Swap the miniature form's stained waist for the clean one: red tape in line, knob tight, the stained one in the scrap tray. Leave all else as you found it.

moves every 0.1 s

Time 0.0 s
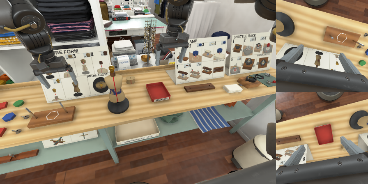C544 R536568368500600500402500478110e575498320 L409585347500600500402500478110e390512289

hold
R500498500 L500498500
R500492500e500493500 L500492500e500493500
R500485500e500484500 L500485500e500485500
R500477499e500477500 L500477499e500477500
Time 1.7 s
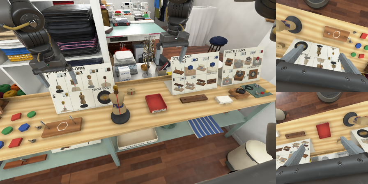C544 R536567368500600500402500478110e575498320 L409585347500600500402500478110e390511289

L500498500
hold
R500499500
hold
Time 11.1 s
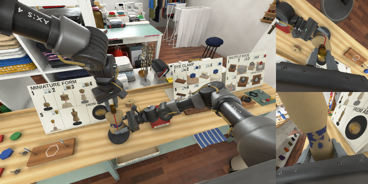C544 R465643324406526477476500597058e582587331 L469601325499600500424500435024e429494290

L500499501500439500500
L500499501500438500500e491508505
L500499501500438500500
L501499501500438500500
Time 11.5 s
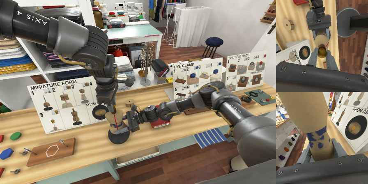C544 R465643324406526477476500597058e582587331 L469601325500600499496499400024e425498293

L501499501500439500500
L501499501501438500500
L501499501501438500500e493508505
L501499501501438500500
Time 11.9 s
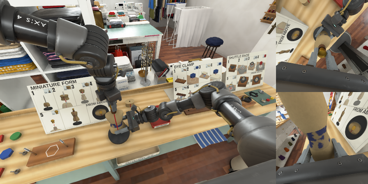C544 R466643324406526477476500597058e582587331 L470601325500600499571500430024e422502295

L501499502501438500500
L501499502501438500500
L500499502500438500500e496509504
L500499502500438501500
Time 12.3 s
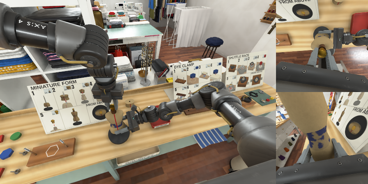C544 R466643324406526477476500597058e582587331 L470601325500600499600500506024e419506297

L500499502500438501500
L500499501501437501500
L500499501501438501500
L500499501500438501500e498508504
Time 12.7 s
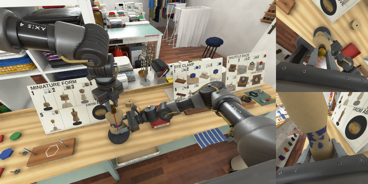C544 R465643324406526477476500597058e582587331 L470601325500600500562500578024e417511299

L501498501500438500500e499505502
L501498501500438500500e501498499
L500498501500437500500
L501498501500438500500e501497499
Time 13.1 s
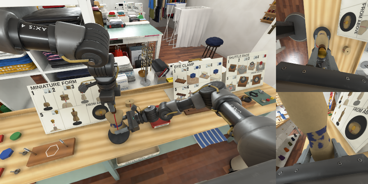C544 R466642324406526477476500597058e582587331 L470600325500600500483500599024e417512300

L501498501500438500500e501497499
L501498500500439500500
L500498500500439500500e498505502
L501498500500442500500e499503501
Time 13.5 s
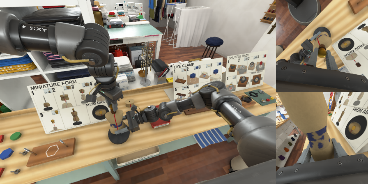C544 R466643324406526477476500597058e582587331 L470601325500600500416500554024e416513300

L501498500500461500500
L501498500500483500500
hold
hold
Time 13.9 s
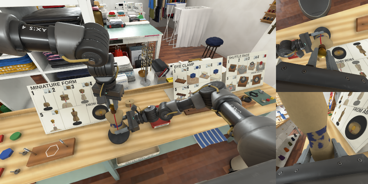C544 R466642324406526477476500597058e582586331 L470600325500600500402500522024e416513300

L500500500500500500500
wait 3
L500500500500501500514
L500500500500500500511
L500500500500500500500
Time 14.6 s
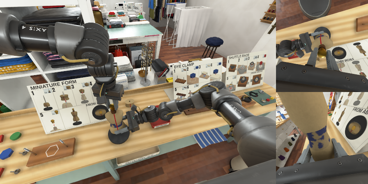C544 R465642324406526477476500597058e582587331 L470600325500600500402500521034e416513301

hold
L500500500500502500500
L500499500500519500500
L500499500500541500500
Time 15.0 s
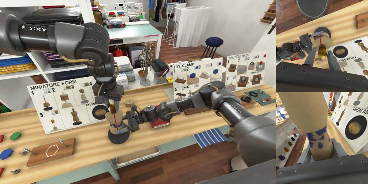C544 R465642324406526477476500597058e582587331 L470600325500600500407500536035e416513300

L500499500500557500500e504489495
L500499501500562500500
L499500501500563500500
L499500501500562500500e505488495
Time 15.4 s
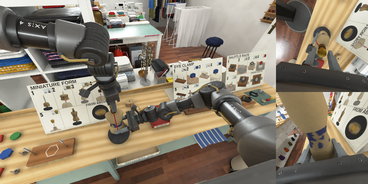C544 R465642324406526477476500597058e582586331 L470600325500600500464500593035e418509299

L499500500500561500500
L499500500500562500500
L500500500500563500500e506489494
L500500501500563500500
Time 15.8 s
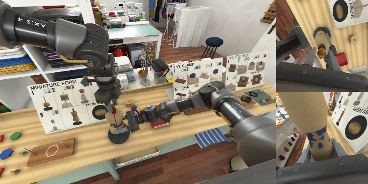C544 R465642324406526477476500597058e582586331 L470600325500600500545500589035e420505297

L500500501500561500500
L499500500499561500500e507489494
L499500500499562499500
L499500500500563499500
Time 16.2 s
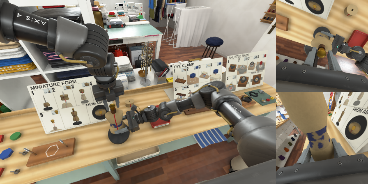C544 R465642324406526477476500597058e582586331 L470600325500600499596500527035e423501295

L500500500500562499500e508489494
L500500500500562500500
L500500500500562500500
L500500500500562500500
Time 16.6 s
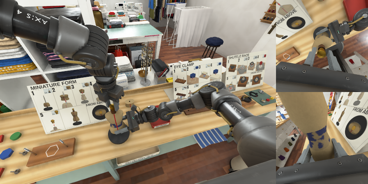C544 R465643324406526477476500597058e582587331 L470600325500600499584500446035e426497292

L499500501500562499500e510489492
L499500501500561499500e508492494
L499500500500562500500e503497497
L500500500500562500500e500500500
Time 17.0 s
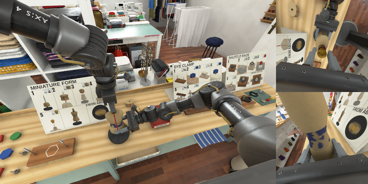C544 R465642324406526477476500597058e582586331 L470600325500600500516500401035e429494290

L500500500500562500500e498501501
L499500501500562500500
L499500500499561500500e499500500
L500500500499560500500
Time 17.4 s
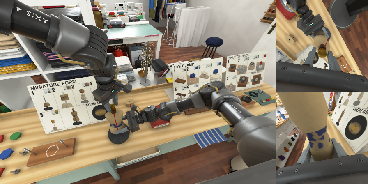C544 R465642324406526477476500597058e582587331 L470600325500600500438499422035e429494290

L500500501500543499500
L500500501500521500500
hold
L499500500500500500465
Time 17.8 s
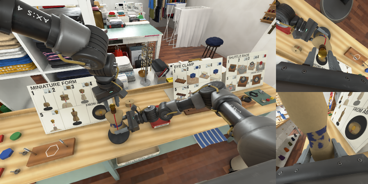C544 R465642324406526477476500597058e582587331 L470600325500600500418499442035e430493290

hold
hold
hold
hold
hold
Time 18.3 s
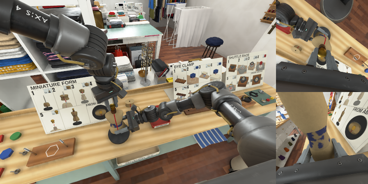C544 R465642324406526477476500597058e582587331 L469600325500600500418500442024e429493290

L500500501500498500500
L500500501500481500500
L500500501500459500500
L500500501500444500500
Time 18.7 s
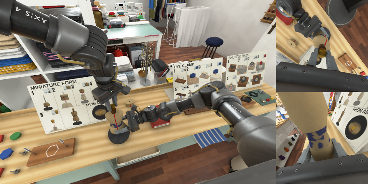C544 R465642324406526477476500597058e582586331 L469600325500600500443500418024e428494291

L500500501500439500500
L500500501500437500500
L500500501500437500500e492509506
L500500501500438500500
